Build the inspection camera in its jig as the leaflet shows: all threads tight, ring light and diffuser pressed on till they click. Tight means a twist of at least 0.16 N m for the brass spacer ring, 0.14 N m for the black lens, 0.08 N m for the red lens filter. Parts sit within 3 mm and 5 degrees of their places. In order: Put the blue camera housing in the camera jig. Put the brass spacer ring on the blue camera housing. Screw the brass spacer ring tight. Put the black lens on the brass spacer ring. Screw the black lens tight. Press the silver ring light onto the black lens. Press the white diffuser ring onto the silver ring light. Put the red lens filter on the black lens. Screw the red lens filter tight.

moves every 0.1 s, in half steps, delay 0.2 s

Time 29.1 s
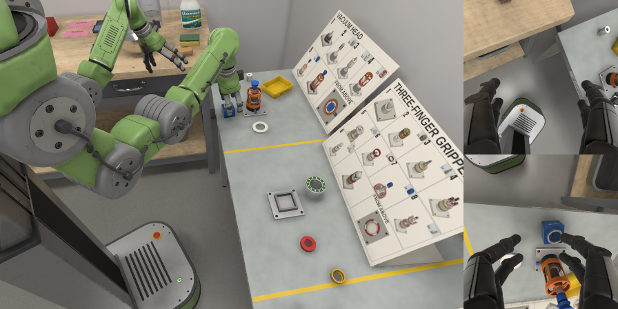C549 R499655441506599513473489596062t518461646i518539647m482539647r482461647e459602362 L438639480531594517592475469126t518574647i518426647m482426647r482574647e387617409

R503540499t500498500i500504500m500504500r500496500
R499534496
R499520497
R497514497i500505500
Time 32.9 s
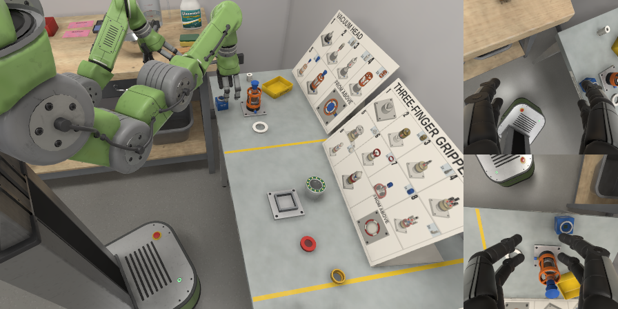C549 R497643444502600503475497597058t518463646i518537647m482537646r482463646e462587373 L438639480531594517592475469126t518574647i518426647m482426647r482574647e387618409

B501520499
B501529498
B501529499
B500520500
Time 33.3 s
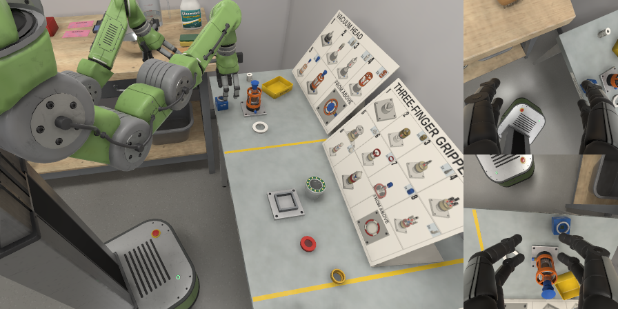C549 R495643447502600504476496597058t518463646i518537647m482537646r482463646e461587376 L436638483531594518592476468126t518574647i518426647m482426647r482574647e385618413

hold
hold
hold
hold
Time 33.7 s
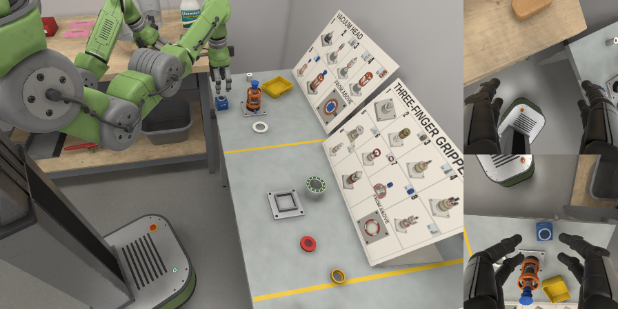C549 R489643457502600503475498597058t518463646i518537647m482537646r482463646e456587383 L430640492531594516592475469126t518574647i518426647m482426647r482574647e381618420

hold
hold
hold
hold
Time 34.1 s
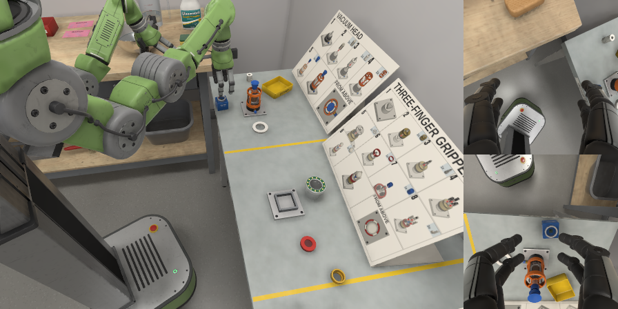C549 R491643453502600504476497597058t518463646i518537647m482537646r482463646e456587382 L432639489531594517592476468126t518574647i518426647m482426647r482574647e381617419

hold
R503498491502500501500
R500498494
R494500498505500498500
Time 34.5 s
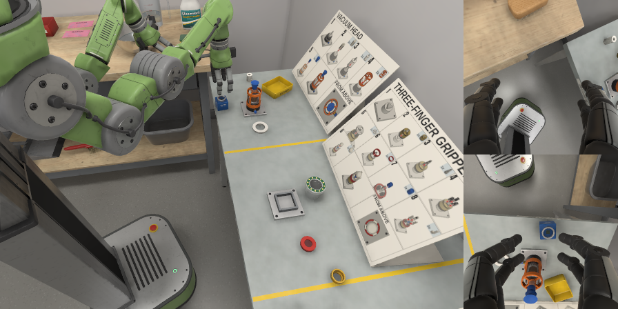C549 R491643455502600503476497597058t518463646i518537647m482537646r482463646e456587383 L432639490531594517592475468126t518574647i518426647m482426647r482574647e381618420

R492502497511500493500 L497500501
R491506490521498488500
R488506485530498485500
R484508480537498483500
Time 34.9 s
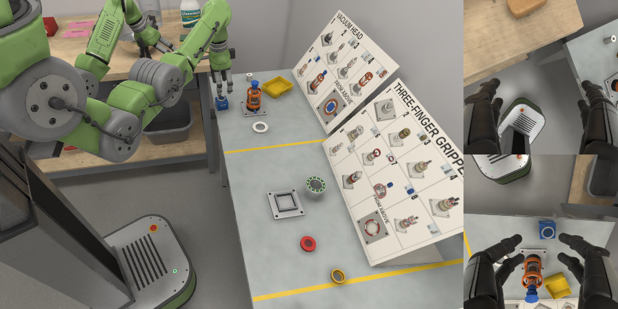C549 R490644454505599509475492597058t518463646i518537647m482537646r482463646e455590380 L432639490531594517592475468126t518574647i518426647m482426647r482574647e381618420

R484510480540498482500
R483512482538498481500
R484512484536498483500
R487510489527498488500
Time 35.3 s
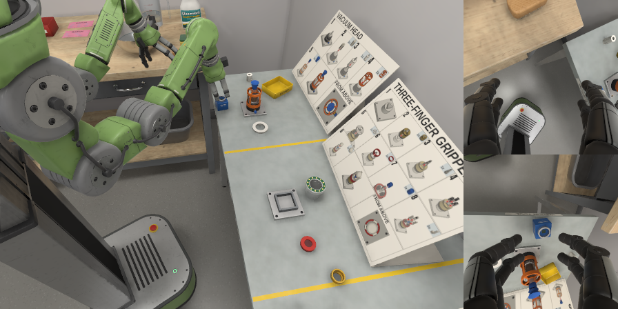C549 R488645451516592535472470591058t518463646i518537647m482537646r482463646e447606364 L432639490531594517592475468126t518574647i518426647m482426647r482574647e381617420

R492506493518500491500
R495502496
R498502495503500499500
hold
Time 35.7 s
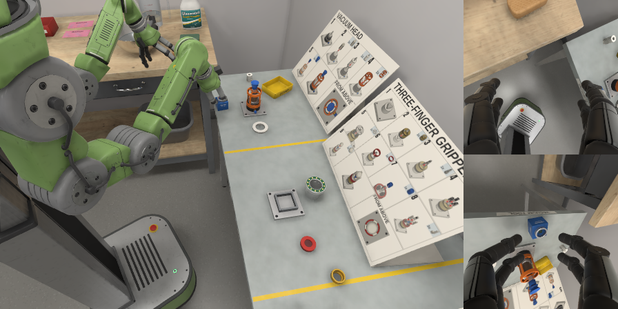C549 R485647450523583550468458585058t518463646i518537647m482537646r482463646e441616352 L432639490531594517592475468126t518574647i518426647m482426647r482574647e381617420

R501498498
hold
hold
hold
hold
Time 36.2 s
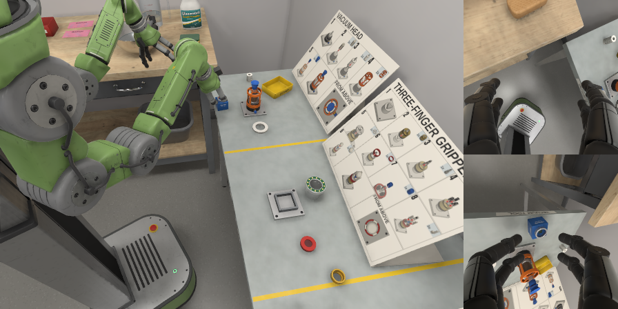C549 R486647450523583550468458585058t518463646i518537647m482537646r482463646e440616351 L432639490531594517592475468126t518574647i518426647m482426647r482574647e381618420

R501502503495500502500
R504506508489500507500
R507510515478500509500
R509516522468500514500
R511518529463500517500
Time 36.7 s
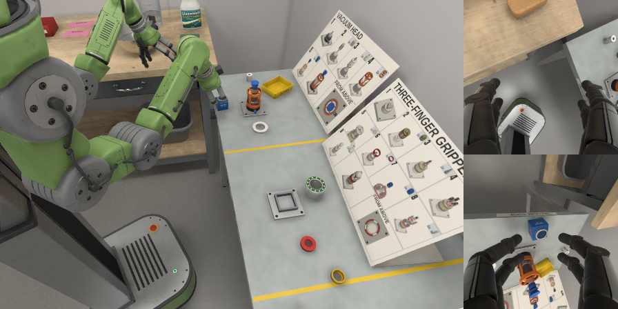C549 R486648451521587546469461587058t518463646i518537647m482537646r482463646e442615354 L432639490531594517592475468126t518574647i518426647m482426647r482574647e381618420

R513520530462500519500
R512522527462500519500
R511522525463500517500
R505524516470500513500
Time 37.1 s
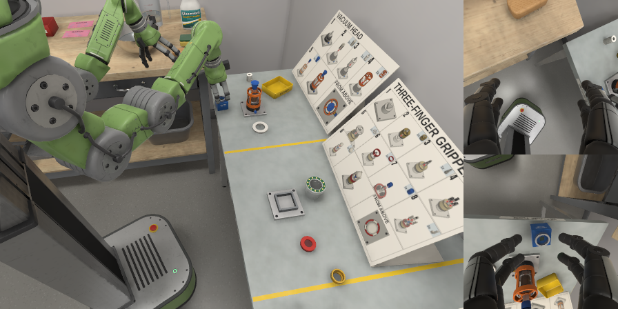C549 R488653457509598520473483595058t518463646i518537647m482537646r482463646e450603372 L432639490531594517592475468126t518574647i518426647m482426647r482574647e381618420

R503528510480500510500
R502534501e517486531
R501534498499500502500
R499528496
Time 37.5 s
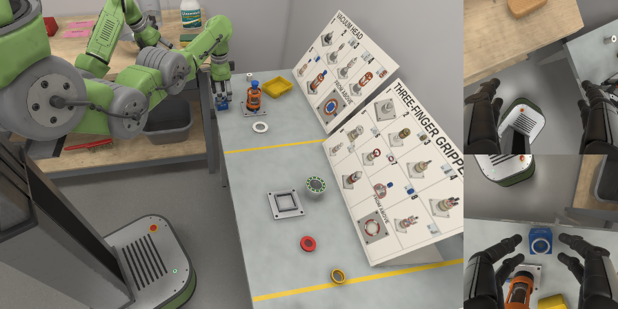C549 R489660460500600500473500596058t518463646i518537647m482537646r482463646e457588389 L432639490531594517592475468126t518574647i518426647m482426647r482574647e381618419

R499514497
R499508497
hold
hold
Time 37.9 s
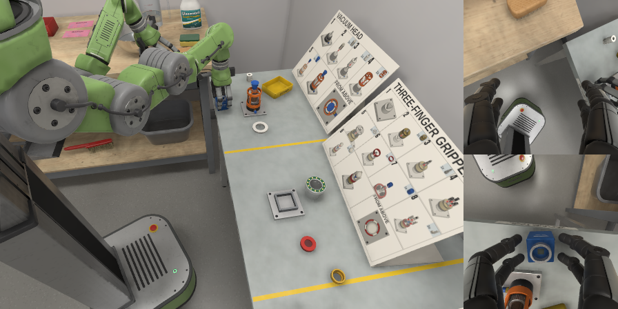C549 R489666460500600500473500596058t518463646i518537647m482537646r482463646e458590390 L432639490531594517592475468126t518574647i518426647m482426647r482574647e381618420

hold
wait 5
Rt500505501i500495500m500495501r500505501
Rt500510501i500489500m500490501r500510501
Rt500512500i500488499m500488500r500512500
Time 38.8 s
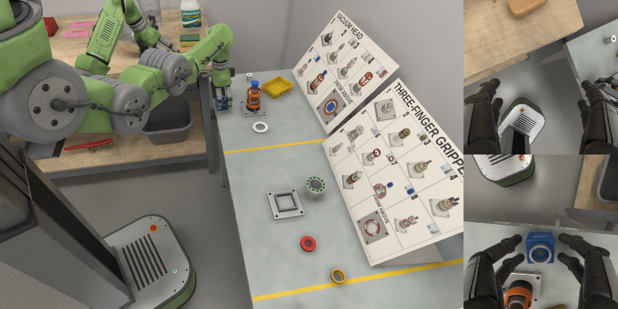C549 R489666460500600500473500596058t518463646i518537647m482537646r482463646e458590390 L432639490531594517592475468126t518574647i518426647m482426647r482574647e381618420

Rt500502499i500496499m500497499r500503499
Rt500507498i500490497m500490497r500510497
Rt500513496i500481494m500481494r500519494
Rt500517495i500476492m500476492r500524492
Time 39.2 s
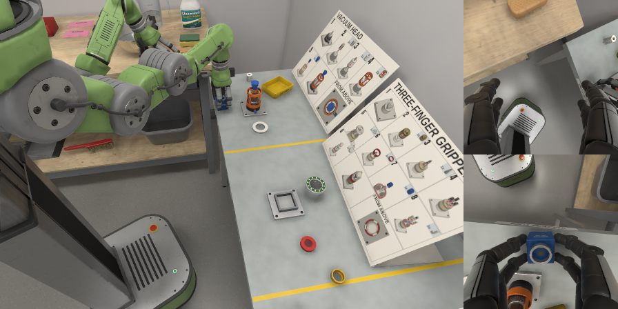C549 R489666460500600500473500596042t518471647i518529647m482529647r482471647e458590390 L432639490531594517592475468126t518574647i518426647m482426647r482574647e381618420

Ri500477493m500478493r500523493
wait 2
R498484495501500498500
R500470494505496498500
R505454480513488494500
R510440465521480488500
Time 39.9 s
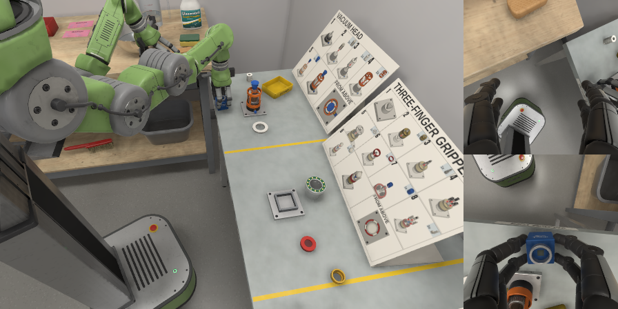C549 R489665460500600500473500596038t518473646i518527646m482527646r482473646e458590390 L432639490531594517592475468126t518574647i518426647m482426647r482574647e381618420

R514436448527476484500
R523440426526470479500
R532450405524466474500
R538458395519466470500
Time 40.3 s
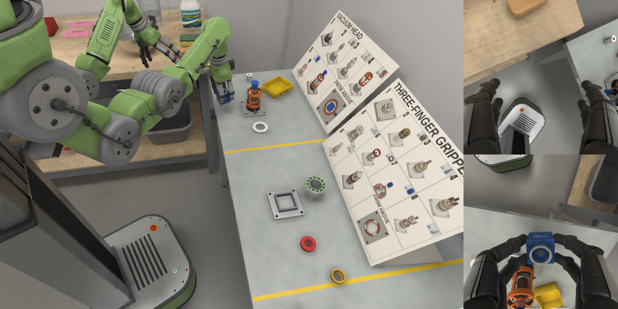C549 R491654455507599515461489591038t518473646i518527646m482527646r482473646e453599376 L432639490531594517592475468126t518574647i518426647m482426647r482574647e381618420

R539470393512468470500
R541478392504468470500
R541486393498470470500
R543490392490470473500
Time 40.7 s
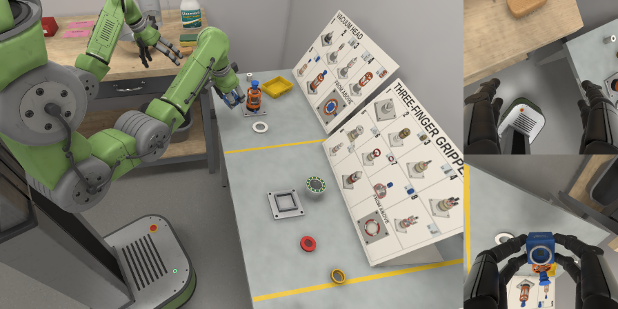C549 R499644435520592533438486577038t518473646i518527646m482527646r482473646e447609352 L432639490531594517592475468126t518574647i518426647m482426647r482574647e381618420

R543494392485470476500
R543496392480472478500
R543500392477472480500
R543502392475472481500
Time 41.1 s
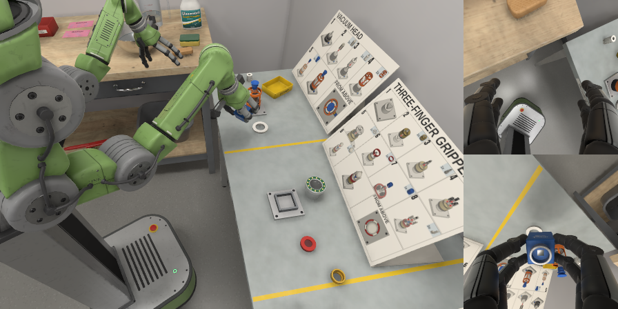C549 R509642413530589535421503561038t518473646i518527646m482527646r482473646e441612337 L432639490531594517592475468126t518574647i518426647m482426647r482574647e381618420

R543506392474470485500
R543508392472470490500
R543510392472470497500
R545514393472470503500
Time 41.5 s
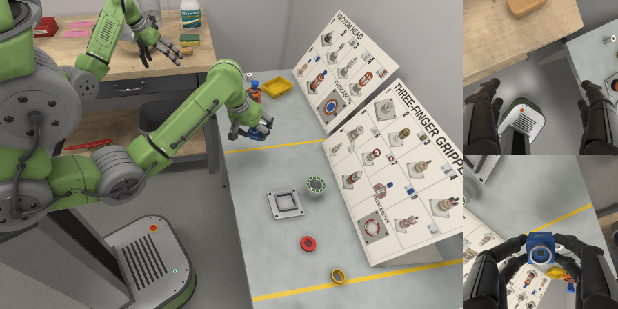C549 R518642391536589527412522542038t518473646i518527646m482527646r482473646e437612330 L432639490531594517592475468126t518574647i518426647m482426647r482574647e381618420

R545518393474468508500
R545520393476466513500
R544526397481466519500
R541534404485466520500
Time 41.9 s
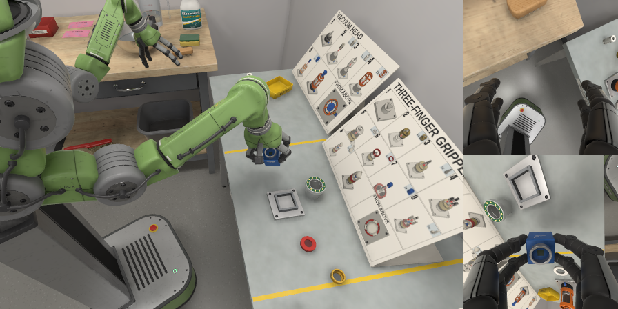C549 R528645368530594518405527516038t518473646i518527646m482527646r482473646e441609329 L432639490531594517592475468126t518574647i518426647m482426647r482574647e381618420

R532538420492470518500
R518534453496480511500
R506522481
R498510495497498501500
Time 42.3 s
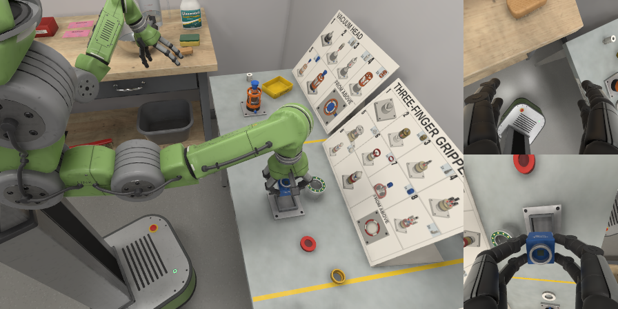C549 R536652349512598513401514490038t518473646i518527646m482527646r482473646e453605328 L432639490531594517592475468126t518574647i518426647m482426647r482574647e381618420

R496500499
hold
R498498499501500498500
hold
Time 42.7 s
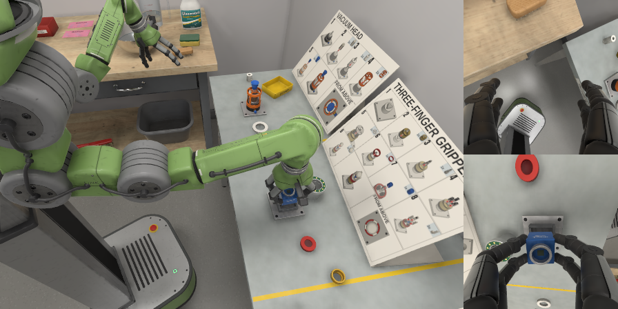C549 R537656346509599512402511486038t518473646i518527646m482527646r482473646e455605327 L432639490531594517592475468126t518574647i518426647m482426647r482574647e381618420

hold
R498498499
hold
R497500501
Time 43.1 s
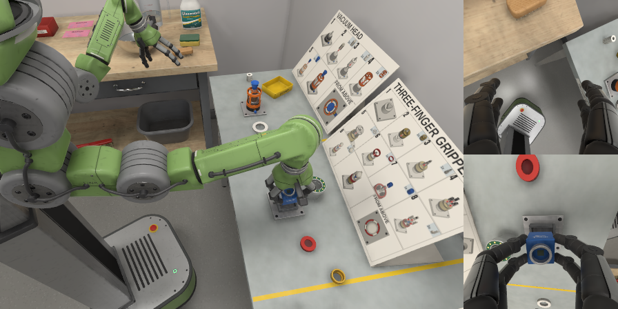C549 R537656346510599512402512486038t518473646i518527646m482527646r482473646e455605327 L432639490531594517592475468126t518574647i518426647m482426647r482574647e381618420

R497500503
hold
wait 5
R499508497
R499518496
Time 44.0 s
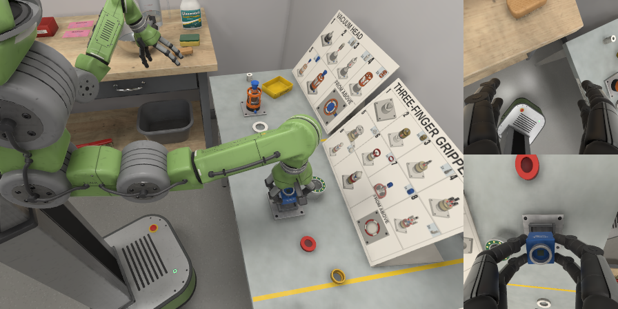C549 R537656347510599512402512486038t518473646i518527646m482527646r482473646e455605327 L432639490531594517592475468126t518574647i518426647m482426647r482574647e381618420

R499518496
R499510496
R495504496497500501500
R495502496495500502500
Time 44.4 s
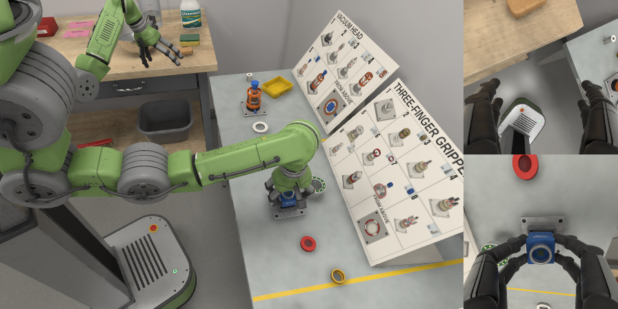C549 R537659346510599512402511486038t518473646i518527646m482527646r482473646e455606327 L432639490531594517592475468126t518574647i518426647m482426647r482574647e381618420

R498504499492500506500
R501506503489500509500
R501510503486500510500
R503512503488500511500
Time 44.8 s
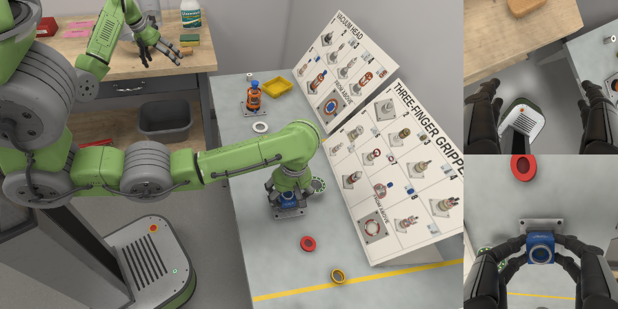C549 R537660346507599508401508485038t518473646i518527646m482527646r482473646e456606328 L432639490531594517592475468126t518574647i518426647m482426647r482574647e381618420

R501510503491500508500
R499508502495500502500
hold
hold
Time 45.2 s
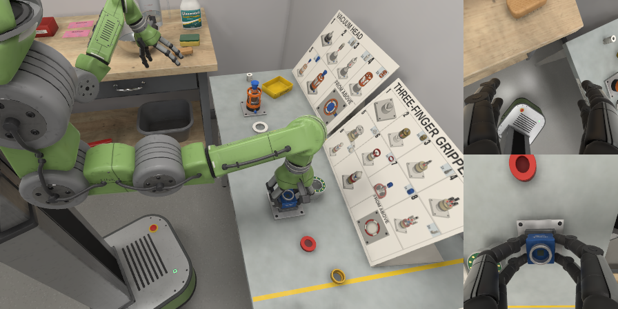C549 R537663347501600500401501485038t518473646i518527646m482527646r482473646e461604330 L432639490531594517592475468126t518574647i518426647m482426647r482574647e381618420

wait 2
R498500499t500512497i500483495m500484496r500517495
Rt500504499i500494499m500494499r500506499
Rt500499500i500501500m500501500r500499500
Rt500499500i500501500m500501500r500499500
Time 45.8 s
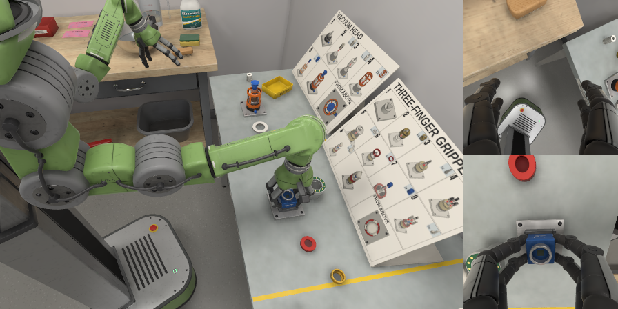C549 R537663347501600500401501485040t518472646i518528646m482528646r482472646e461604330 L432639490531594517592475468126t518574647i518426647m482426647r482574647e381618420

Rt500498500i500502500m500502500r500498500
Rt500498500i500502500m500502500r500498500
Rt500495500i500505500m500505500r500495500
Ri500505500m500505500
hold
Re506516502
Re506516502
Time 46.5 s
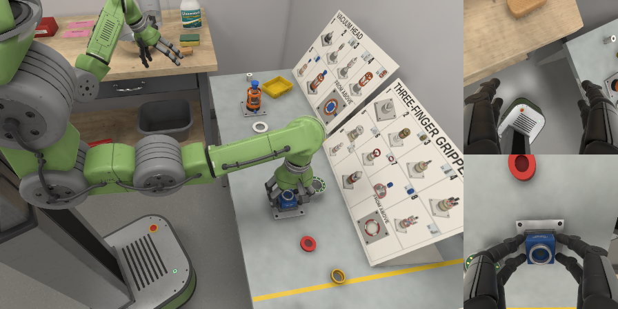C549 R537664347501600500401501485051t518466646i518533646m482533646r482467646e461604330 L432639490531594517592475468126t518574647i518426647m482426647r482574647e381618420

hold
hold
hold
R498488499
